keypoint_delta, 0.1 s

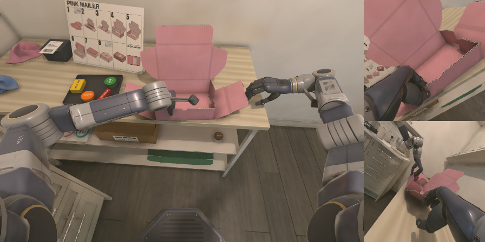R 303 528 470, -51 86 7, -85 -51 11, 42, tips 15 18 125, 21 75 125, 4 76 125, -13 76 122, -27 78 109. L -44 537 421, 0 100 0, -7 0 -100, 0, tips 16 -37 124, 21 -48 125, 4 -48 125, -12 -47 121, -27 -49 109. Base. Head 0 55. Camera 595, 0 82 57, 100 0 0

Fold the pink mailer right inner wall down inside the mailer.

R485492501506507497481487497t500492500i500508500m500508500r500507500l500507500 L500504501500501499500501499t504466483i497519491m502508496r501503499l500500500 B500500500
